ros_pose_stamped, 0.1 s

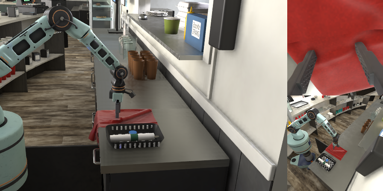R 592 -238 7, 0 0 -100, -83 -56 0, 59. Camera -525 -1164 642, 77 53 -34, 58 -81 4
pose: {position: {x: 0.5917, y: -0.2379, z: 0.0070}, orientation: {x: -0.882, y: 0.471, z: 0.002, w: 0.001}}
gripper: {position: 0.0593}

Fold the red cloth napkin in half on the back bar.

pose: {position: {x: 0.6280, y: -0.2634, z: 0.0045}, orientation: {x: -0.883, y: 0.470, z: 0.000, w: 0.001}}
gripper: {position: 0.0598}
